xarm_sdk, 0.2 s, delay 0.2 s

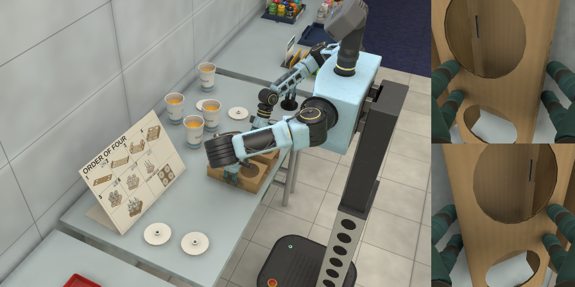R 370 -89 63, 0 46 -89, -1 89 46, 89, tips 19 -52 131, 19 52 131, -19 53 131, -19 -52 131. L 370 88 62, 0 -46 -89, 0 89 -46, 89, tips 19 52 131, 19 -53 131, -19 -53 131, -19 52 131. Base. Camera -152 1249 1325, 36 -66 -66, -88 -48 0
right.set_servo_cartesian([370.4, -89.5, 63.0, 152.5, 0.1, -179.6])
right.set_gripper_position(675)
right.move_thumb(18.6, -52.4, 131.1)
right.move_index(18.6, 52.5, 130.9)
right.move_middle(-18.6, 53.2, 131.0)
right.move_ring(-18.6, -52.4, 131.0)
left.set_servo_cartesian([370.3, 88.2, 61.5, -152.8, -0.1, -180.0])
left.set_gripper_position(674)
left.move_thumb(18.6, 52.2, 130.9)
left.move_index(18.6, -52.6, 131.4)
left.move_middle(-18.6, -53.1, 131.4)
left.move_ring(-18.6, 52.1, 131.0)
base.move(0.0, 0.0, 0.0)

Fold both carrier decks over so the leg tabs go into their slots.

right.set_servo_cartesian([370.6, -86.4, 62.9, 155.7, 0.1, -179.5])
right.set_gripper_position(658)
right.move_thumb(18.6, -50.6, 131.2)
right.move_index(18.6, 51.3, 131.1)
right.move_middle(-18.6, 51.2, 131.1)
right.move_ring(-18.6, -50.4, 131.0)
left.set_servo_cartesian([370.5, 87.7, 59.0, -152.9, -0.2, -180.0])
left.set_gripper_position(657)
left.move_thumb(18.6, 51.9, 131.0)
left.move_index(18.6, -51.1, 131.6)
left.move_middle(-18.6, -50.7, 131.2)
left.move_ring(-18.6, 51.5, 130.8)
base.move(0.1, 0.0, 0.0)
